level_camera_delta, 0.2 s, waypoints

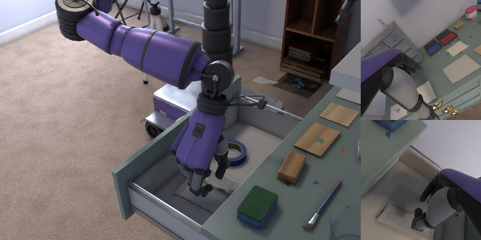R 46 915 866, 18 98 11, -64 20 -74, 12, tips 29 55 196, 30 110 198, 11 76 130, -17 70 116, -37 68 104. L 602 624 1285, 0 100 0, -76 0 65, 168, tips 26 19 216, 37 -182 218, 7 -183 219, -22 -184 213, -49 -181 180. Camera 979, -4 61 79, 100 6 0

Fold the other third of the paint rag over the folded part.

R460490490493500507501t500500500i500499500m500500501r500500500l500500500 L499500499500500500500
